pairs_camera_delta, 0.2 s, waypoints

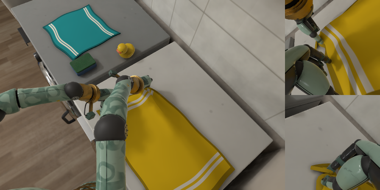R -2 -28 787, -10 37 92, 82 -50 29, 0, tips 12 24 103, 15 35 102, 5 38 53. L -116 41 748, 6 55 83, -79 53 -29, 63, tips 14 14 102, 13 -86 105, 5 -37 62. Camera 710, 6 -44 -90

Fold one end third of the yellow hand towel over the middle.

R: position x=+0 y=+0 z=+1 rotation rx=+0.0 ry=+0.0 rz=-0.1 thumb thumb_x=+5 thumb_y=+34 thumb_z=-16 index index_x=+7 index_y=-28 index_z=-22 middle middle_x=+0 middle_y=+0 middle_z=+0 | L: position x=+0 y=+0 z=+1 grip=-3 thumb thumb_x=-1 thumb_y=-3 thumb_z=+1 index index_x=+0 index_y=+1 index_z=+0 middle middle_x=+0 middle_y=+0 middle_z=+0
